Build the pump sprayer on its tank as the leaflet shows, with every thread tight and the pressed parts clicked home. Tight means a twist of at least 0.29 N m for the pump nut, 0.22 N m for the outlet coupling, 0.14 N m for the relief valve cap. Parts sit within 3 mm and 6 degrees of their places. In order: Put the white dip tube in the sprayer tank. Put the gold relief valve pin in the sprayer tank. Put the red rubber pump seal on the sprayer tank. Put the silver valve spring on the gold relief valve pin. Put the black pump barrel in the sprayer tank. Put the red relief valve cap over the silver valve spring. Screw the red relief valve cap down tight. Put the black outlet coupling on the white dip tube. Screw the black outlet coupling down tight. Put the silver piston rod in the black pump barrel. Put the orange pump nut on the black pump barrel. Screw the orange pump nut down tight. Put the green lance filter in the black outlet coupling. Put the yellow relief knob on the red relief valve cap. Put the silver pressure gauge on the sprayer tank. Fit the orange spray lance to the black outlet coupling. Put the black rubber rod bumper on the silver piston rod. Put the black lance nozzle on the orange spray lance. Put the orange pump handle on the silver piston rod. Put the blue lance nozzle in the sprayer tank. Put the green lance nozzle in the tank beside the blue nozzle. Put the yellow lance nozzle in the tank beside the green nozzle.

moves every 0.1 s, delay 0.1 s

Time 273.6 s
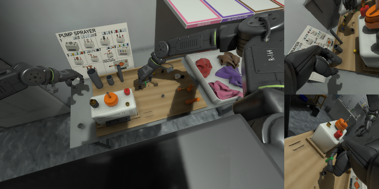C561 R500630340500600500410500457001t514527591i516545592m505537556r492534551l483533546e576549326 L420624332500600500444500417021t512477605i520444605m505444605r492466555l482467550e377554250 E485561

R442471483e458484511
R443473479499501501500e458483508
R443474475499501502500e456483506 L501499499
R445476471
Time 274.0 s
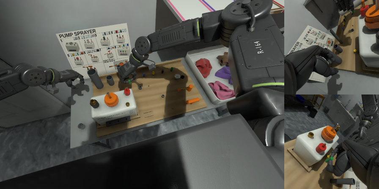C561 R476619333499600499410499457001t514527591i516545592m505537556r492534551l483533546e561543329 L420624332500600500444500417021t512477605i520444605m505444605r492466555l482467550e377554250 E485561

R446477467
R449480463e454483498
R451482460e456487496
R454486459500500502500
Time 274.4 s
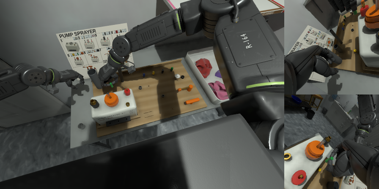C561 R460613323499600499409498458001t514527591i516545592m505537556r492534551l483533546e545537329 L420625332500600500444500417021t512477605i520444605m505444605r492466555l482467550e377554251 E485561

R458490460
R469499468
R481506477
R492507488499500501500
